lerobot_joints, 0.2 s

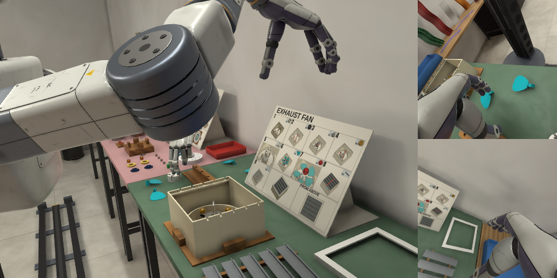R joints 100 29 -66 86 -114 99 -129, 622 -123 1260, 0 0 -100, 100 0 0, 96, tips 15 -12 123, 21 106 124, 4 106 125, -13 107 122, -28 104 102. L joints 60 73 -76 84 120 -86 -112, 423 413 898, 1 -2 -100, 43 90 -2, 68, tips 15 -5 124, 24 -88 126, 7 -88 126, -10 -40 66, -21 -39 60. Torso joints 730. Base. Camera 353 -762 1346, 14 95 -29, 98 -17 -8
{"right_j1.pos": 100.4, "right_j2.pos": 28.8, "right_j3.pos": -65.5, "right_j4.pos": 86.4, "right_j5.pos": -114.0, "right_j6.pos": 98.5, "right_j7.pos": -129.2, "right_grip.pos": 100, "right_thumb_x.pos": 15.0, "right_thumb_y.pos": -12.0, "right_thumb_z.pos": 123.1, "right_index_x.pos": 21.1, "right_index_y.pos": 105.6, "right_index_z.pos": 124.2, "right_middle_x.pos": 4.0, "right_middle_y.pos": 106.2, "right_middle_z.pos": 125.3, "right_ring_x.pos": -12.5, "right_ring_y.pos": 106.7, "right_ring_z.pos": 121.6, "right_little_x.pos": -28.1, "right_little_y.pos": 104.4, "right_little_z.pos": 102.2, "left_j1.pos": 60.2, "left_j2.pos": 73.3, "left_j3.pos": -75.7, "left_j4.pos": 84.5, "left_j5.pos": 119.9, "left_j6.pos": -85.9, "left_j7.pos": -111.5, "left_grip.pos": 71, "left_thumb_x.pos": 14.6, "left_thumb_y.pos": -5.1, "left_thumb_z.pos": 124.5, "left_index_x.pos": 24.1, "left_index_y.pos": -87.9, "left_index_z.pos": 125.7, "left_middle_x.pos": 6.7, "left_middle_y.pos": -88.4, "left_middle_z.pos": 125.7, "left_ring_x.pos": -9.7, "left_ring_y.pos": -39.7, "left_ring_z.pos": 66.0, "left_little_x.pos": -21.0, "left_little_y.pos": -38.8, "left_little_z.pos": 59.7, "t1.pos": 730.3, "forward.pos": 0.0, "left.pos": 0.0, "turn_left.pos": 0.0}

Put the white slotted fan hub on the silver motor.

{"right_j1.pos": 100.4, "right_j2.pos": 28.7, "right_j3.pos": -65.6, "right_j4.pos": 86.4, "right_j5.pos": -114.0, "right_j6.pos": 98.5, "right_j7.pos": -129.2, "right_grip.pos": 100, "right_thumb_x.pos": 14.9, "right_thumb_y.pos": -11.9, "right_thumb_z.pos": 123.1, "right_index_x.pos": 21.1, "right_index_y.pos": 105.6, "right_index_z.pos": 124.3, "right_middle_x.pos": 3.9, "right_middle_y.pos": 106.2, "right_middle_z.pos": 125.3, "right_ring_x.pos": -12.6, "right_ring_y.pos": 106.7, "right_ring_z.pos": 121.6, "right_little_x.pos": -28.2, "right_little_y.pos": 104.3, "right_little_z.pos": 102.2, "left_j1.pos": 57.0, "left_j2.pos": 76.3, "left_j3.pos": -75.0, "left_j4.pos": 77.2, "left_j5.pos": 122.2, "left_j6.pos": -84.9, "left_j7.pos": -115.1, "left_grip.pos": 71, "left_thumb_x.pos": 14.7, "left_thumb_y.pos": -5.2, "left_thumb_z.pos": 124.5, "left_index_x.pos": 24.0, "left_index_y.pos": -88.1, "left_index_z.pos": 125.7, "left_middle_x.pos": 6.7, "left_middle_y.pos": -88.6, "left_middle_z.pos": 125.7, "left_ring_x.pos": -9.7, "left_ring_y.pos": -39.7, "left_ring_z.pos": 65.1, "left_little_x.pos": -20.8, "left_little_y.pos": -38.7, "left_little_z.pos": 59.7, "t1.pos": 730.3, "forward.pos": 0.0, "left.pos": 0.1, "turn_left.pos": 0.0}
